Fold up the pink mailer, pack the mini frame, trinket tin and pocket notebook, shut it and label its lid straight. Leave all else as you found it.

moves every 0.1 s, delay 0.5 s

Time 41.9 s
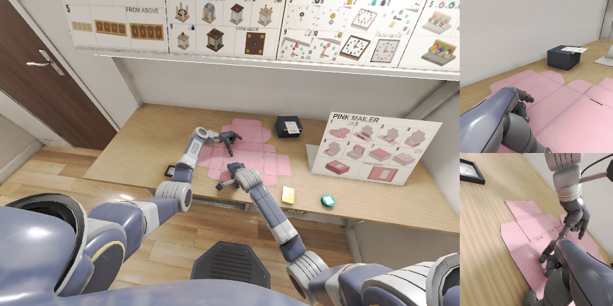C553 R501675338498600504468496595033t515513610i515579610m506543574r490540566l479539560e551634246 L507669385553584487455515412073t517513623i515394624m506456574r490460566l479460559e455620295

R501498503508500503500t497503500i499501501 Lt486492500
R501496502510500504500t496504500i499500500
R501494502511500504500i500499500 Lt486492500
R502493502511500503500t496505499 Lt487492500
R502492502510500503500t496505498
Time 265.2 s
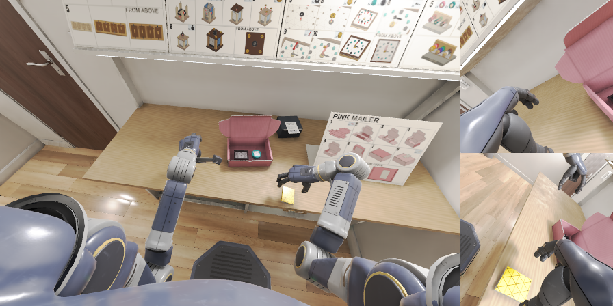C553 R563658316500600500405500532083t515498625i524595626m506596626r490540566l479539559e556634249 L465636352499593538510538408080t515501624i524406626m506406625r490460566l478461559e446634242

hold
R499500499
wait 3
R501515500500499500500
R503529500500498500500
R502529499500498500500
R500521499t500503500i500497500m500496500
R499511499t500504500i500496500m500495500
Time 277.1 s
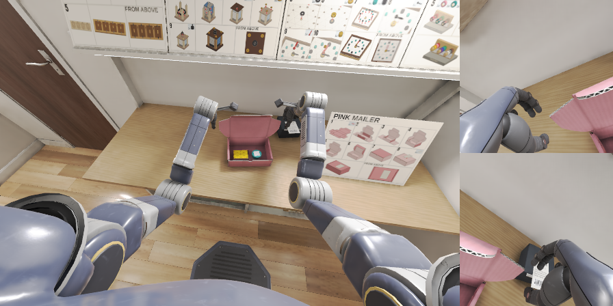C554 R564633392497600505516496599035t515522624i523572625m506572625r490540566l479539560e553610291 L480633391502599513519512403036t515479624i524428625m506428625r490460566l479461559e455620294

Rt500506499i500496499m500496499r499500498l500500499 Lt500495499i500502500m500502500r500500498l500499499
Rt500501500i500499500m500499500r499500500l501500500 Lt500497500i500504500m500504500r500500499l501500500
Rt500504499i500497499m500498499r500500499l501501499 Lt500497500r500500501
Rt500502501i500496501m500496501r500500501l500500501 Li500503501m500504501r500500501
Lt500498500i500504500m500504500
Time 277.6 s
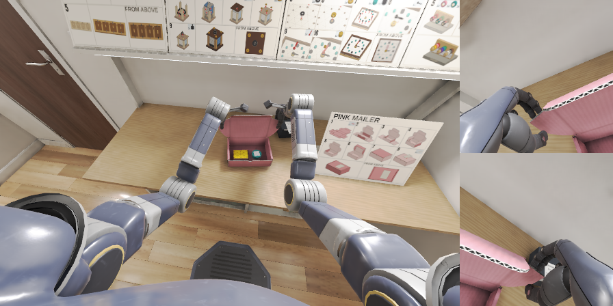C554 R556635392497600504516496599028t515525624i523568625m506569625r491540566l478539560e551611290 L487635391502599513519512403028t515474624i524431625m506431625r490460566l478461559e458619295

Rt500502501i500496501m500496501 Lt499497500i500505500m500505500
Rt500504500i500493500m500495500 Li500506500m500505500
Rt500505500i500493500m500494500 Lt500497500i500505500m500505500
Rt500505500i500492499m500494500 Lt500497501i500505500m500505500
R500499499t500505500i500493499m500494500 Lt500497501i500506500m500505500
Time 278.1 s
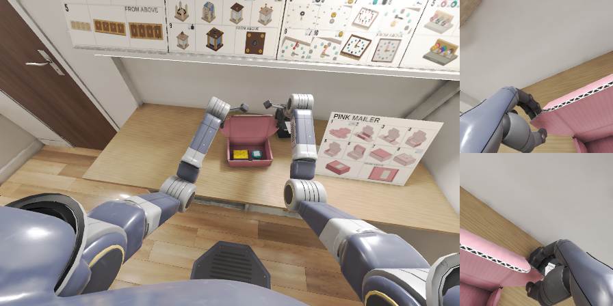C554 R557635392497600504516496599020t515529624i523564626m506565625r490540566l479539559e551611290 L487634391502599513519512403020t516470624i524436626m506436625r490460566l479461559e458619295

Rt500505500m500494500 Lt500496500i500506500m500505500
Rt500506500m500495500 Lt500494500i500505500m500505500
Rt500504498m500498498 Lt500494500m500501500
Rt501508497i499497499m500497497r500500498l501500498 Lt500496499i499502499m500502499
Rt501512495i498495498m499495496r500500497 Lt501492497i499504498m499505497r500500498l500500499
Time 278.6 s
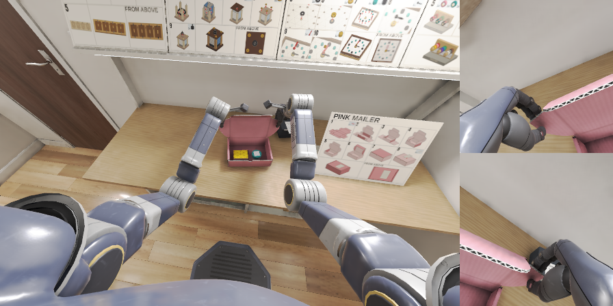C554 R557635392497600504516496599005t515535625i524554626m506556626r490540566l478539560e551611290 L487635391502599513519512403007t515466625i524444626m506444625r490460566l479461559e458619295

Rt501511496r500500497l501501497 L500500499t501489495i498506497m499507496r500500497l500500497
Rt501511496i499494498m499494497r500500497 Li499505498r500500497
R500498498500501500500r500500497l501500497 L500499498500498499500t501488496i499506498m500507497r500500497l501500497
R500498496497507502500r500500497l500500498 L500499495499493498500r500500497
R500499494493512505500 L501499493499488496500r500500497l501499498
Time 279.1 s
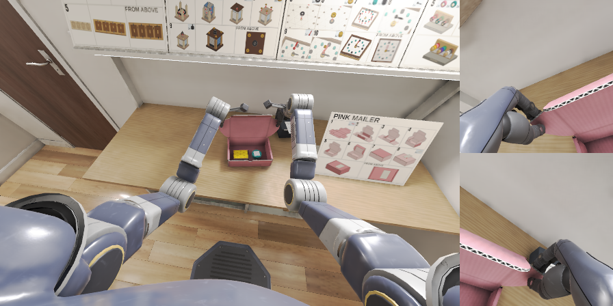C554 R557635392497600504516496599000t515538624i524551625m507554625r490540565l479539559e551611291 L487634391502599513519512403000t515463625i524449626m507446626r490460566l479461559e458619295

R499499493492514506500r500501497l500500498 L502499492499486495500t502488496i498505498r500500497l500500498
R498499493492515506500 L502499492499485495500
R497498493492515506500i499496498r500501497l500501498 L502498492499485496500r500499498l500500498
R497498492492515506500 L503499491499485495500
R497499492494515507500 L505499491499485494500
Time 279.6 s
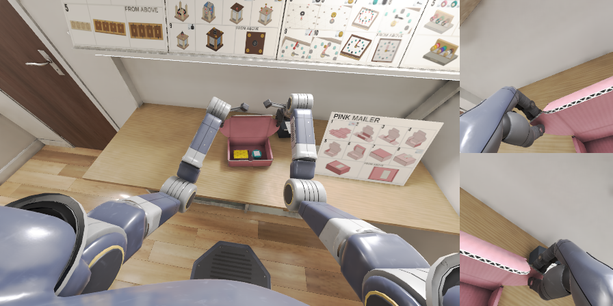C554 R557635391495600501523500597000t515538624i524550625m506554625r490540560l479540555e550609292 L487635390503599512527511404000t515462624i524450625m507447625r490460561l479461555e459619295

R496499491495515508500t505512497r500501499l500501499 L506499491499485494500t504488496i499503499m499508496r499499499l500499499
R494500490496514509500 L506500490500485493500
R493501490497514510500 L507501489501485492500
R493502489497515510500 L508501490501485492500t506489497i498505498m499509496r500499499l500499499
R492502490498515510500t506511496i498494497r499501500 L508501490501486492500
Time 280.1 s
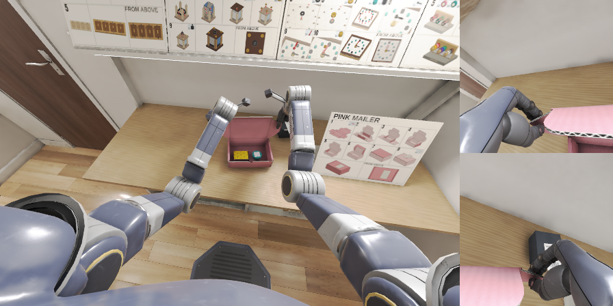C554 R556634387482598490548518586000t513538624i524549625m506554625r490541557l478541552e548605295 L488635386509599512554505416000t513462624i524451625m507446626r490459558l479460552e463618294

R492502491499514510500 L507502490501486491500
R492502491499514510500 L507503491502485491500
R491503490500514510500t502511496i497491497m500495499 L508504491503485492500
R491504490502513510500 L508505492503485492500
R491505490503513510500 L508506492503485491500i499507497m499505498r500499499
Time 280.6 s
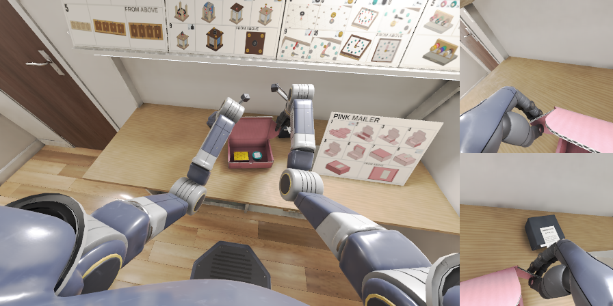C554 R554635383463593492566532567000t514539624i525552625m506553625r490542556l478542551e546606295 L490635382518597517576497435000t513461624i524449626m507447625r490458557l478459551e467618293

R490506490503513510500 L508506492504485491500
R488507490504512510500 L509506491506486492500
R487508490506511510500 L510507491508488492500m499503499
R487510489510508509500 L510509490511491493500
R488512487513504507500t499517495i498491497m500495498 L509512488514494495500
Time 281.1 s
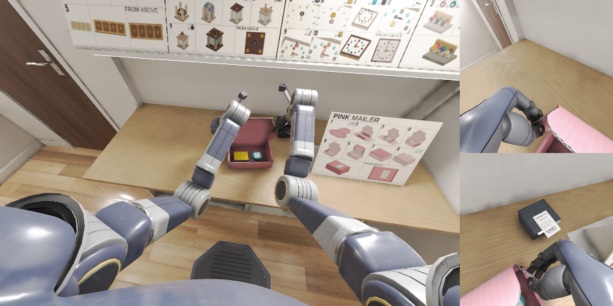C554 R551635380448585507576543549002t517536625i524553626m506554625r490543556l478542551e543611290 L494635378527592529590486459000t515462625i523448626m507450624r490458556l478458551e470619290

R490515486515501505500 L506514487516498497500
R492516487517499503500 L504515487517501499500t499487496
R494517487517498503500 L503516488518502500500
R496517488517497502500 L503516488518502500500
R497518489518497501500 L502517489518502500500
